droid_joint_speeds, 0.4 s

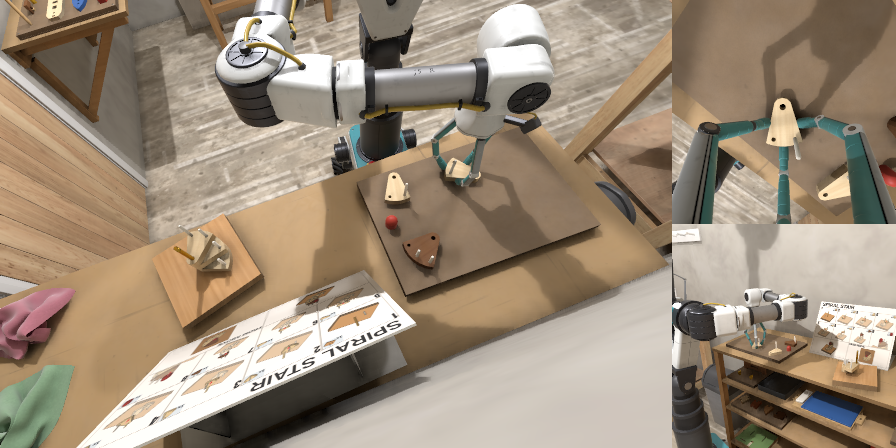R joints 96 19 -89 98 -91 91 -35, 467 54 33, 0 0 -100, 40 -92 0, 41, tips 0 -28 198, 23 14 198, -22 13 198. Torso joints 259. Base. Camera 828 -222 621, -44 -2 -90, 16 98 -10

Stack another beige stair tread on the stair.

[0.04, 0.00, 0.03, 0.00, 0.05, 0.04, 0.01, 0.86, 0.000, -0.002, 0.000, 0.002, -0.001, 0.000, 0.000, 0.000, 0.001, 0.000, 0.000, 0.000, 0.000]
